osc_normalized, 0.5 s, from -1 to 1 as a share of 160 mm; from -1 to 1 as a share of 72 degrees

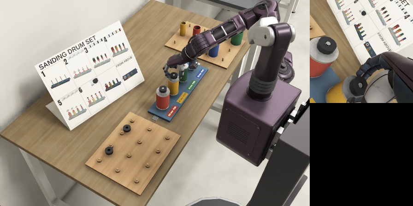R 472 -177 118, -1 -1 -100, 91 42 -1, 39, tips 13 13 104, 20 64 105, 6 65 105, -9 34 55, -18 33 50. Base. Camera -154 659 1107, 44 -50 -74, -75 -66 0

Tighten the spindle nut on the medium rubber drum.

[0.005, -0.003, 0.002, -0.001, 0.001, 0.483, 0.04, 0.000, 0.000, 0.000, 0.000, 0.000, 0.000, 0.000, 0.000, 0.000, 0.000, 0.000, 0.000, 0.000, 0.000, 0.000, 0.000, 0.000, 0.000]
